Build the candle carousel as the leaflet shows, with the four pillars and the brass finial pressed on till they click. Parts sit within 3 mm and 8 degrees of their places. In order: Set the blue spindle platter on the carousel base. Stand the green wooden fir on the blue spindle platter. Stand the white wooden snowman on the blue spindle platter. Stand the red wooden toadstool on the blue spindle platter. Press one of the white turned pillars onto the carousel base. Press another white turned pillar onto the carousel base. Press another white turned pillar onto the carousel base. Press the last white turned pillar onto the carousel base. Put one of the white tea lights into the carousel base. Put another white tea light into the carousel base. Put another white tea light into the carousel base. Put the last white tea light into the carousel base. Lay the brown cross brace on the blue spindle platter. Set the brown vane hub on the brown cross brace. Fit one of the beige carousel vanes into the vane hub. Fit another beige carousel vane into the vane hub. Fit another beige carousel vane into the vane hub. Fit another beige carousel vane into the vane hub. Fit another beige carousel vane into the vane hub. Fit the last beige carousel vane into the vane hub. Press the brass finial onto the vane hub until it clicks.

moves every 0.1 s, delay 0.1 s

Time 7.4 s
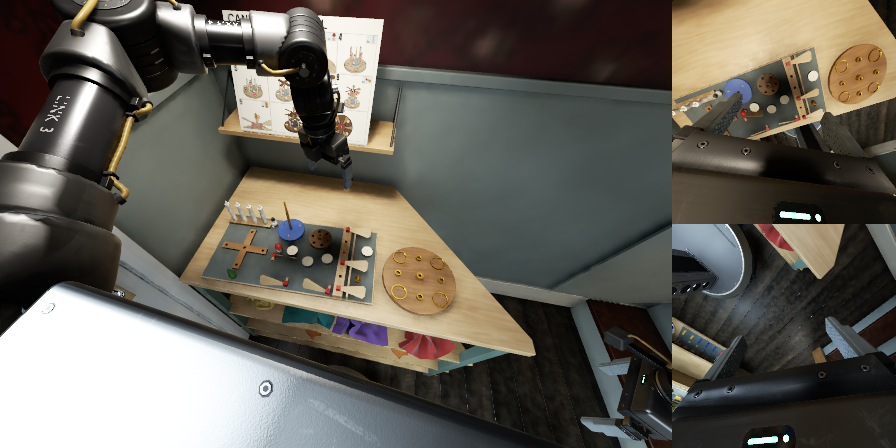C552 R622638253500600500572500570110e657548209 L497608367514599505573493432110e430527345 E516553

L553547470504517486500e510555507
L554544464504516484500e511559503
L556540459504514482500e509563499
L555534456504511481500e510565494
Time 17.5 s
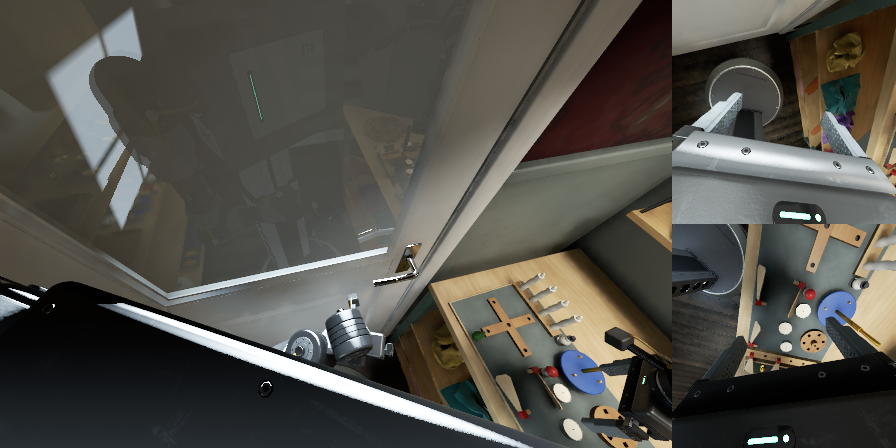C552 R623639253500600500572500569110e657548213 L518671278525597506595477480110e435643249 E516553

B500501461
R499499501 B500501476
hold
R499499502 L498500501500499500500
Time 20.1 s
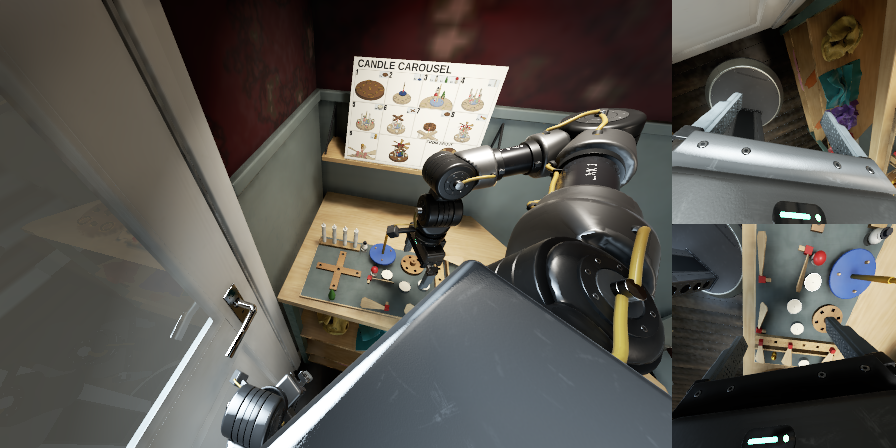C546 R553641342500600500486500599110e608550346 L471673272509597524572477566110e446646189 E462547

R489491533500520500460
R485488543500526500460
R483485549500529500460
R484484550500530500460
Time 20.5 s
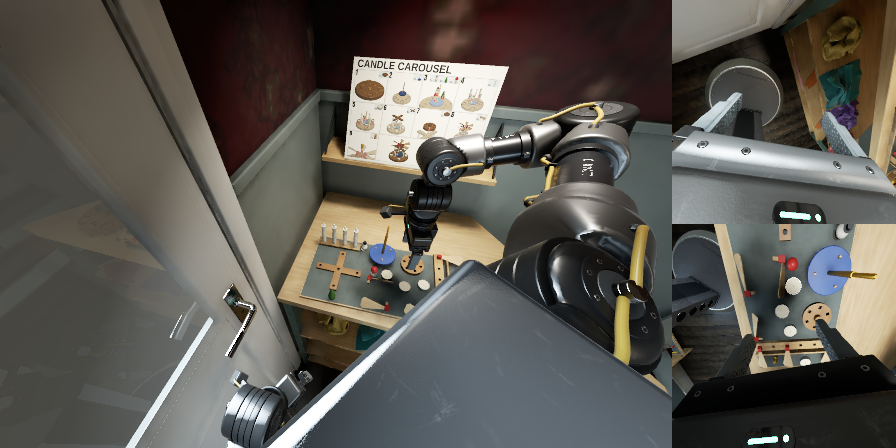C546 R549638354500600500511500599077e605548348 L471673272509597524572477566110e446646189 E462547

R485485549500530500463e478486514
R486487547501529500500e476486514
R489496536501521500500
R492507522501513500500
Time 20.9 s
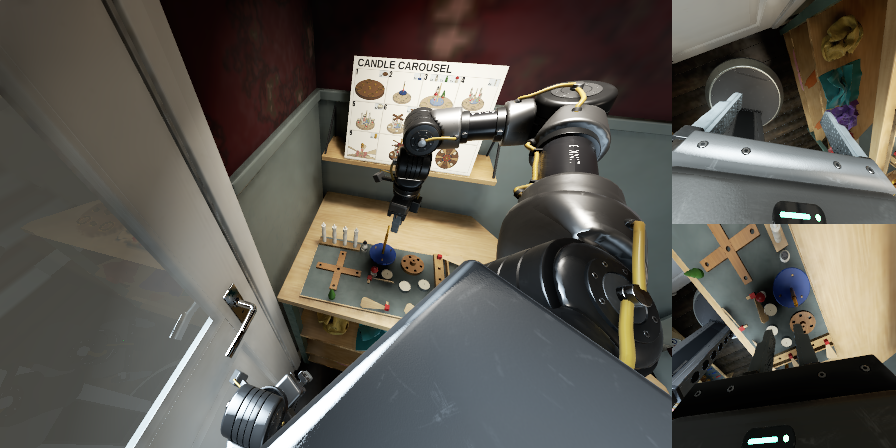C546 R542631376500600499554501584026e594541355 L471673272509597524572477566110e446646189 E462547

R497512510501506500500
R499510503501502500500
hold
hold
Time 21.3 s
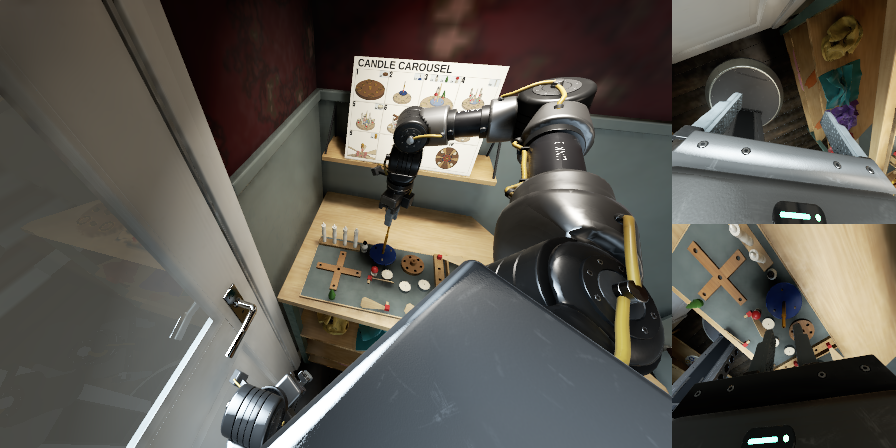C546 R541635380500600500561500579026e591543357 L471673272509597524572477566110e446646189 E462547

hold
R500500500
hold
R500505500
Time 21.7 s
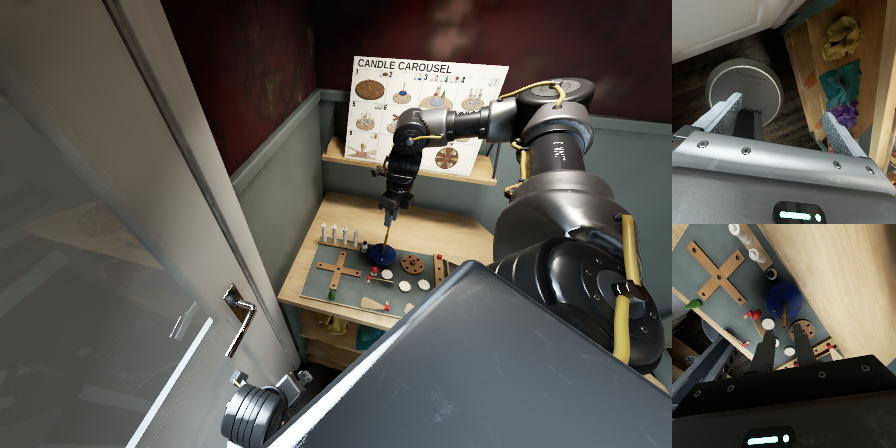C546 R541635380500600500561500579026e592543357 L472673272509597524572477566110e446646189 E462547

R499513500
R499521500
R499526500
R499528499
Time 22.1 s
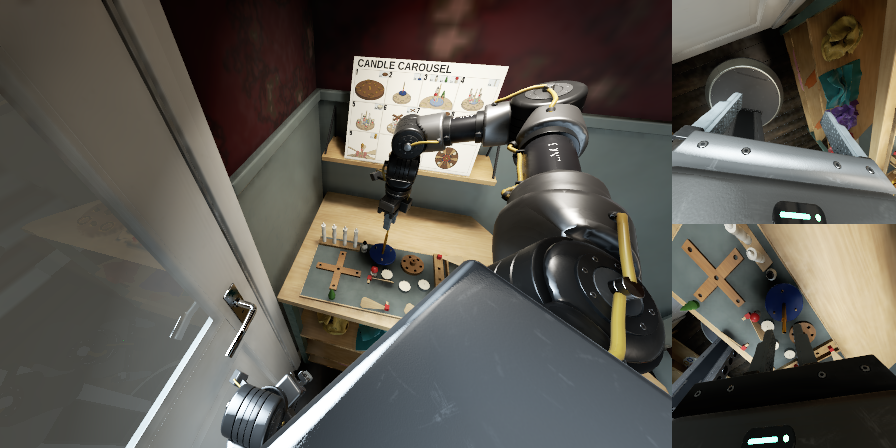C546 R541640380500600500561500579026e590545358 L471673272509597524572477566110e446646189 E462547

R499528499e495515504
R499526499e495515503
R499524499
R499518500
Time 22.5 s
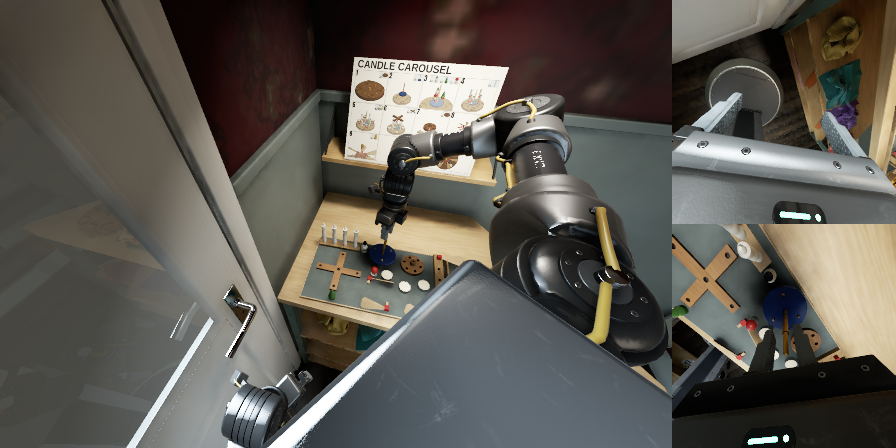C546 R540653380500600500561500579026e587552359 L471674272509597524572477566110e446646188 E462547

R500512500
R500507500
hold
hold
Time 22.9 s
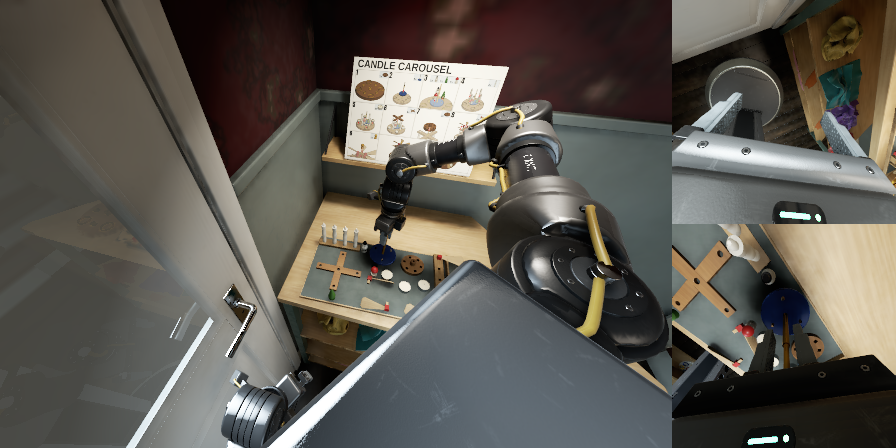C546 R540658380500600500561500579026e586553360 L471673272509597524572477566110e446646188 E462547

hold
R500499500500500500474
hold
hold
hold
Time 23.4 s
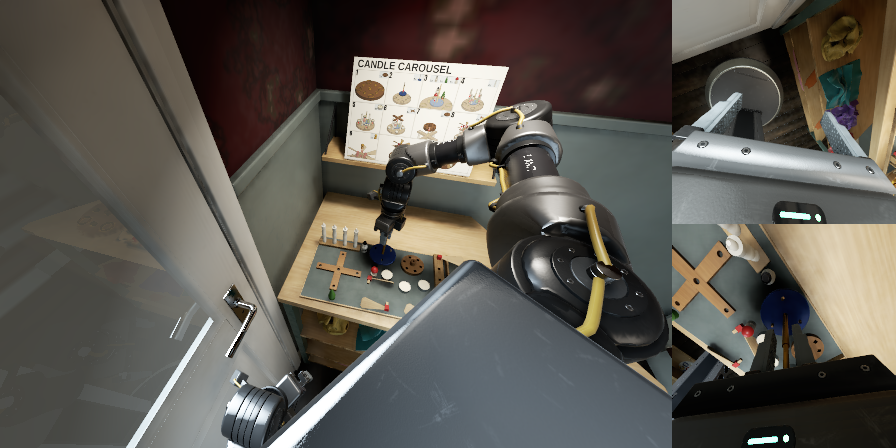C546 R540657380500600500561500579009e586553360 L471673272509597524572477566110e446646188 E462547

hold
hold
R499497499
R500492500
R500485500
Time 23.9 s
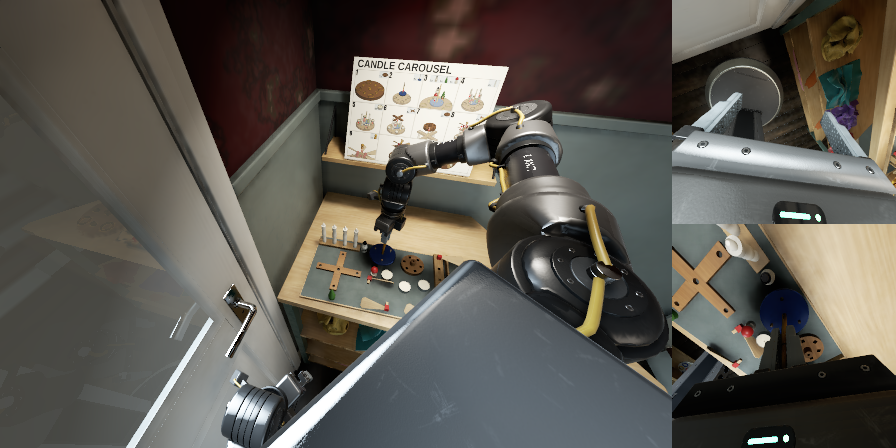C546 R540657380500600500561500579008e586553359 L471673272509597524572477566110e446646188 E462547

R500480500
R500482499
R501487500
R501492500
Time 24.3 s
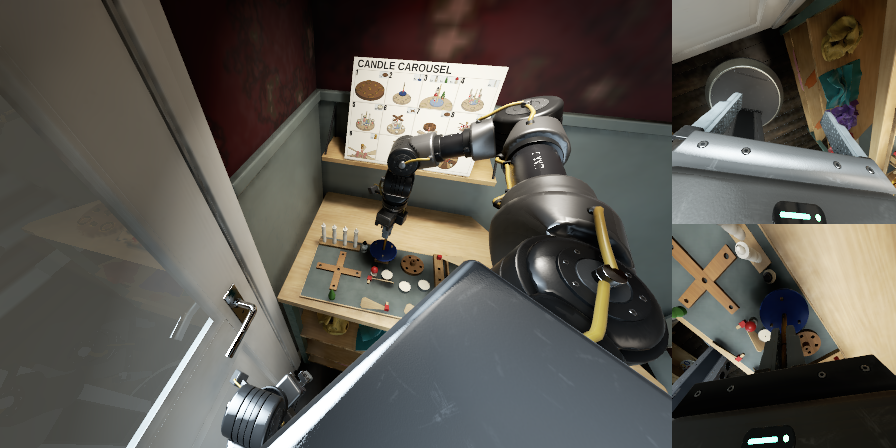C546 R540651380500600500561500579008e588550359 L471673272509597524572477566110e446646189 E462547

hold
hold
hold
R505491497
